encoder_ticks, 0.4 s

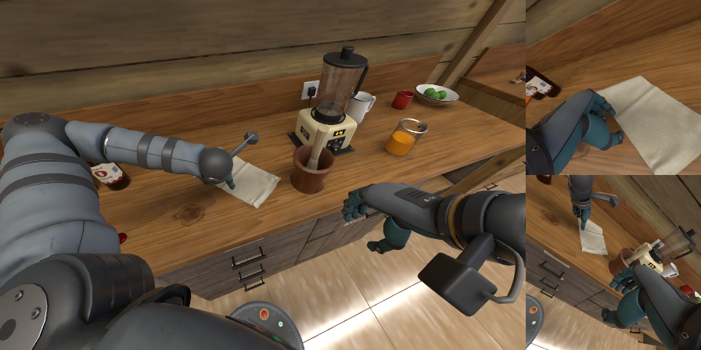R joints 102 58 -76 141 -91 71 -138, 318 -72 186, 0 0 -100, 71 71 0, 44, tips 15 18 124, 21 76 125, 4 76 125, -12 77 122, -27 79 109. L joints 108 68 -120 136 53 -95 143, 381 279 62, 19 -12 -98, -36 -93 4, 20, tips 15 -23 124, 15 -72 125, 6 -44 74, -10 -40 66, -21 -39 59. Torso joints 732. Camera 124 34 490, 59 28 -76, 43 -90 0
3212,2712,1179,3653,1007,2861,482,44,15,18,124,21,76,125,4,76,125,-12,77,122,-27,79,109,3273,2820,683,3594,2653,971,3673,20,15,-23,124,15,-72,125,6,-44,74,-10,-40,66,-21,-39,59,732

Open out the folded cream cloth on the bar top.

3212,2712,1178,3652,1007,2861,481,44,15,17,124,21,76,125,4,77,125,-12,77,122,-27,79,109,3271,3066,667,3609,2498,1114,3502,5,15,-32,124,15,-60,125,6,-44,74,-10,-40,66,-21,-39,59,732
